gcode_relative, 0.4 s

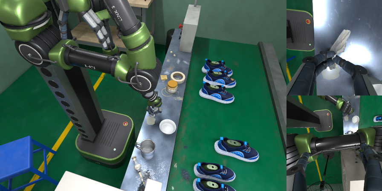R 261 -217 1399, 0 0 -100, 100 0 0, 126, tips 0 -75 146, 12 74 147, -12 74 147. L 453 -1 764, 1 -1 -100, 100 0 1, 0, tips 0 5 141, 12 -6 144, -12 -6 144. Camera 574 -612 1680, -19 61 -77, 96 29 -1

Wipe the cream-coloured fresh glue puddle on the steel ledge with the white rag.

T1 G91 G1 X0.5 Y-0.2 Z-0.1
T2 G91 G1 X4.2 Y15.8 Z-0.1
